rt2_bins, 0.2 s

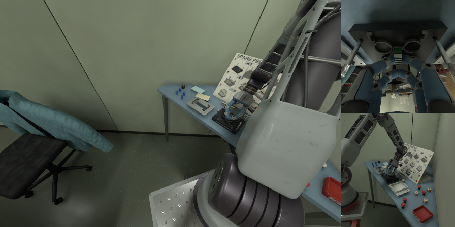R 608 -277 55, -21 52 -83, -92 -39 -2, 7, tips 18 -11 146, 18 13 146, -18 5 145, -18 -5 145. Base. Camera 307 166 527, 66 -21 -73, -30 -95 0

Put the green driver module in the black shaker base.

0 128 128 125 128 128 128 255 128 128 128 128 128 128 128 128 128 128 128 128 128 128 128
